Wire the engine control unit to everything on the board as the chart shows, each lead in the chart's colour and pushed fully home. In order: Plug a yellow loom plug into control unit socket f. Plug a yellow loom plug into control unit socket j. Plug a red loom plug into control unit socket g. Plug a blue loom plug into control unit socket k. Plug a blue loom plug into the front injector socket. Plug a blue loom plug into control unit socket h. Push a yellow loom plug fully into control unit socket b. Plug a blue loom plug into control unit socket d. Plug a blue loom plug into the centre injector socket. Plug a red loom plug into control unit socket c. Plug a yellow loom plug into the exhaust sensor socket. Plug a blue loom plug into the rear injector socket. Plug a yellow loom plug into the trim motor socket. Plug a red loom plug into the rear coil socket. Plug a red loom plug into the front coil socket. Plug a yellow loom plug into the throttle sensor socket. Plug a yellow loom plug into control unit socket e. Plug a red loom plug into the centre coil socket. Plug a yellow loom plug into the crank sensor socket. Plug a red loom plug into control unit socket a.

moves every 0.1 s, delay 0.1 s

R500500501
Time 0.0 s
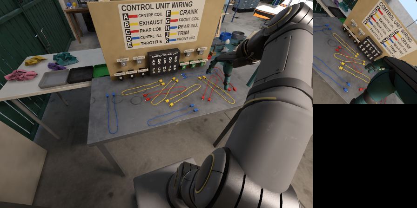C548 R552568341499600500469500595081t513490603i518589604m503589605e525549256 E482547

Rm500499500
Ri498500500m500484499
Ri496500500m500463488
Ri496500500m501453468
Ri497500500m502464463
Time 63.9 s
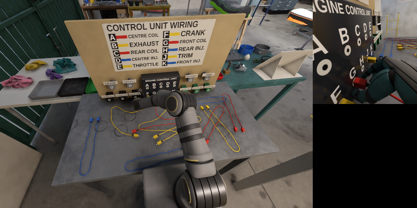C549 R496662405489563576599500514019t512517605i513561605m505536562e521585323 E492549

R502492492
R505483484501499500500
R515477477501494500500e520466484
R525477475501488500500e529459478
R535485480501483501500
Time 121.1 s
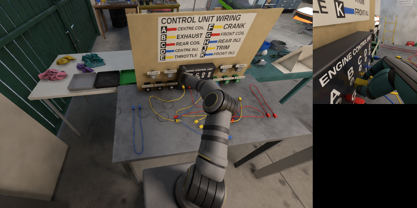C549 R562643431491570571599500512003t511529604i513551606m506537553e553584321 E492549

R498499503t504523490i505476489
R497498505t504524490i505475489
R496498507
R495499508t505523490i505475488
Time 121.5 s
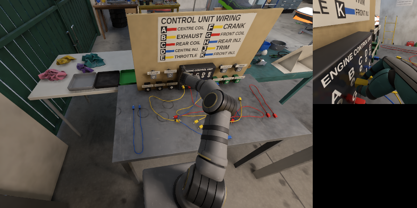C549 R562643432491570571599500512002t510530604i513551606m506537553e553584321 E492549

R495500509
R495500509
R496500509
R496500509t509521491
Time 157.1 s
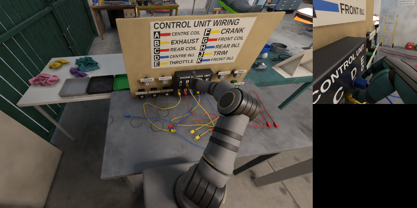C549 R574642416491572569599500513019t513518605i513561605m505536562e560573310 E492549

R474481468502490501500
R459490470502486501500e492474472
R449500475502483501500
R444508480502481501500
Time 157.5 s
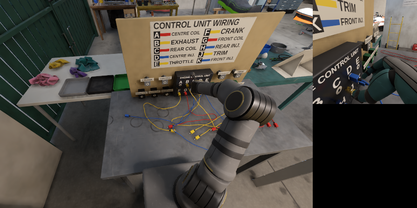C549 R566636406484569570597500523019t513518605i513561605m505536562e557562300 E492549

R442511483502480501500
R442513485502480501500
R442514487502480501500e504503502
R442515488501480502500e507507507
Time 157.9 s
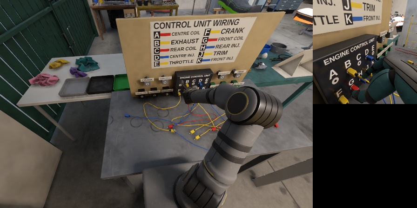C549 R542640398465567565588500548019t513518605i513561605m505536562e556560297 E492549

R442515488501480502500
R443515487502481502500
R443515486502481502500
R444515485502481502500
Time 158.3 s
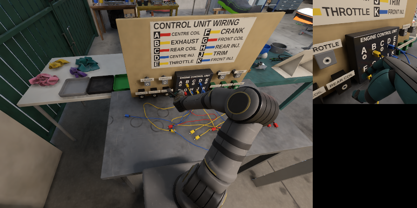C549 R523645394450565557575500566019t513518605i513561605m505536562e557562300 E492549

R445515484501481502500
R445515482501481502500e506519518
R445514482501481503500e505521519
R445514481501481503500
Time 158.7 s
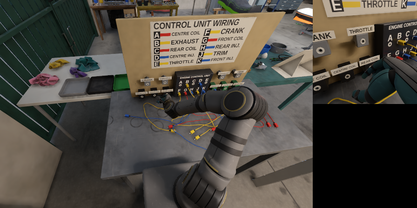C549 R502650387437563545558500582019t513518605i513561605m505536562e558568306 E492549

R444515481501481503500
R444516479501481502500
R446517479501481502500
R450520481501483503500
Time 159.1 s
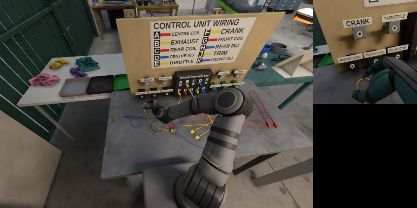C549 R480656379426561529536500593019t513518605i513561605m505536562e557576314 E492549

R457523485500486503500
R470524491500491503500
R483522496
R494514499
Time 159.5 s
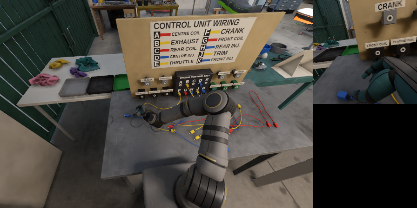C549 R464664373420558515519501598019t513518605i513561605m505536562e553586322 E492549

R498506500500499501500
hold
hold
hold
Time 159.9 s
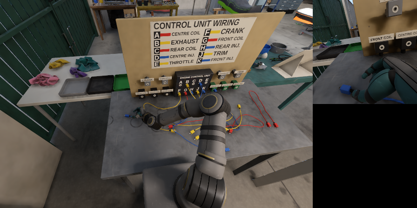C549 R462668373419557513517501599019t513518605i513561605m505536562e553590324 E492549

R493503501500499500500
R484506502500497500500
R476511504500496500500
R475514505500496500500t500503500i500498500e484521510
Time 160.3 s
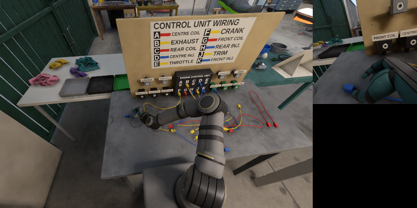C549 R458669373419557512515501599019t513518605i513561605m505536562e551592325 E492549

R480515503500497500500
R487513502t500508499i500493499m500500499
R494508501t500501500i500499500m500501500
Rt500506499i500495499
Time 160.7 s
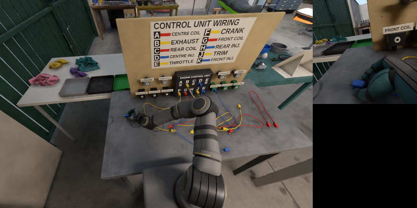C549 R451674374418557509511501599012t513522604i513558605m505536562e546598328 E492549

Rt500498500i500500501m500500501
Rt499501500
Rt499502501i499497501
Ri499495500
Rt500504500i500494499
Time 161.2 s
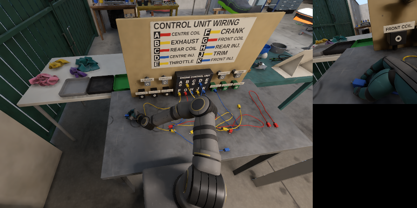C549 R451675374418557509511501599009t513525605i513555606m505536563e545599328 E492549

Rt500506500i501492500
Ri501494500
Rt499503499i500497499
Rt500509496i501492496m500500498
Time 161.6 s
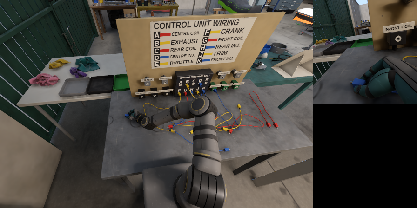C549 R451675374418557509511501599005t514527605i513551607m505536563e545599328 E492549

R500499500t501516494i503485493m500500497
R500490500t502522491i504480491
R500477500t501515495i502486495m500500497
R501461500t501511496i502490496m500500497
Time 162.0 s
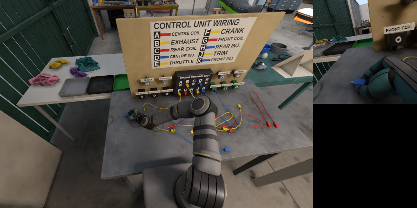C549 R451673374418557509511501599003t513528604i513550605m505537560e546598328 E492549

R501449500i502490496
R501442500m500500497
R500439500i501489496
R499439500
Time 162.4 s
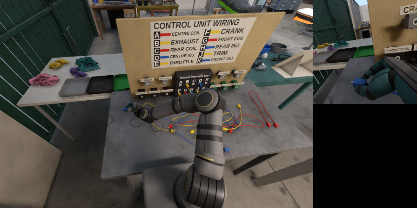C549 R451652374418557509512501599003t513528604i513550605m505537556e546579320 E492549

R499440500t501511497m500500498
R500443500
R500448500
R500459500m500501498
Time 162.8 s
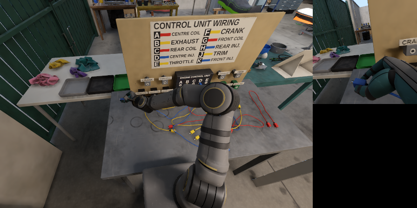C549 R451633374418557509512501599003t513528604i513550605m505537554e544567311 E492549

R500470501
R501483501
hold
hold
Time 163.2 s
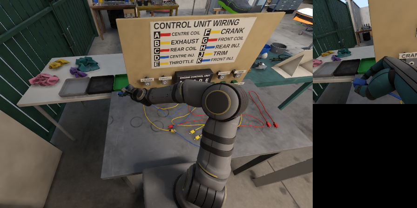C549 R451623374418557509511501599004t513528604i513550605m505538553e541559302 E492549

hold
hold
hold
hold
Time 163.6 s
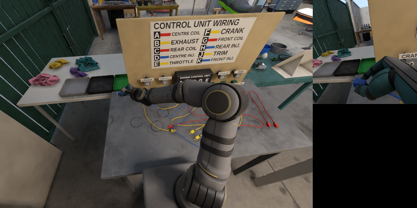C549 R451623374418557509511501599004t513528604i513550605m505538553e541559302 E492549

B500494500
B500481500
B500466500
B500453500
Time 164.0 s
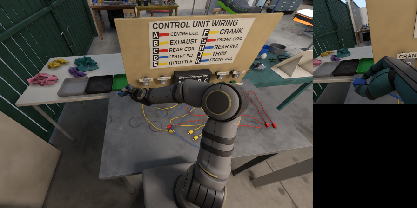C549 R452623374418557509512501599004t513528604i513550605m505538553e543559302 E492549

B501444500
B501440500
B501442500
B500448500
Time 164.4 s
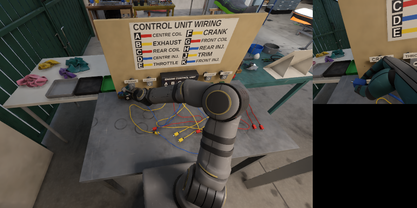C549 R451623374418557509511501599004t513528604i513550605m505538553e538559301 E492549

B500458500
B500472500
B500488500
hold
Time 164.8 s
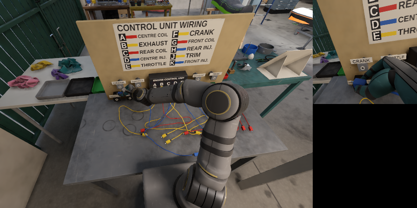C549 R450623374418557509511501599004t513528604i513550605m505538553e540559302 E492549

hold
hold
hold
hold
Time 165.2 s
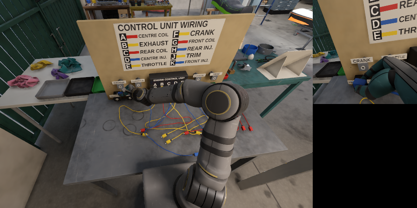C549 R451623374418557509511501599004t513528604i513550605m505538553e541559302 E492549

hold
R512500503500503500500
R525500506500507500500
R542499509500511500500
R552499511500514500500
